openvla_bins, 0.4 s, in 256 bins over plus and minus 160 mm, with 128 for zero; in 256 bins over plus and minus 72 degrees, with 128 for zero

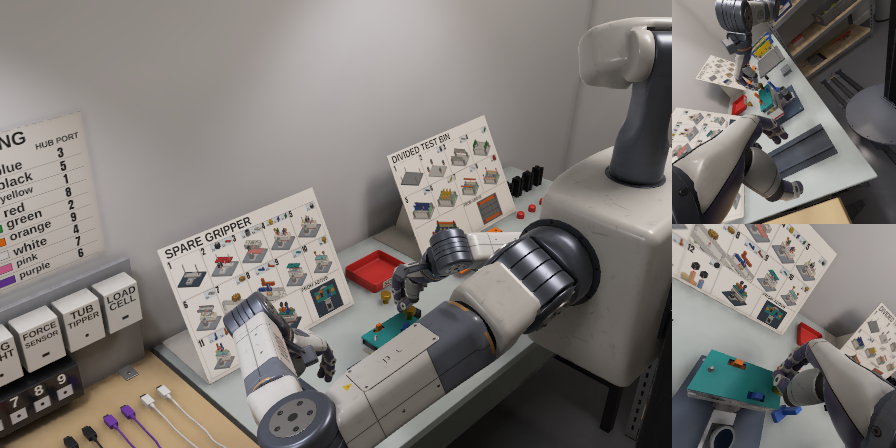R 150 179 1567, -1 87 50, -51 -43 74, 0, tips 28 52 116, 21 57 124, 5 59 124, -10 43 56, -22 42 51. L -48 285 1298, 0 87 50, -66 38 -65, 67, tips 15 -6 124, 24 -88 126, 7 -88 126, -10 -40 66, -22 -39 59. Base. Camera 1059, 0 -87 -50

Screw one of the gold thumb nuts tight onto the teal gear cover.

128 128 128 128 128 128 44 124 100 141 130 143 134 128 146 136 128 128 128 128 128 128 128 128 128 128 128 128 179 128 128 128 128 128 128 128 128 128 128 128 128 128 128 128 128 128 128
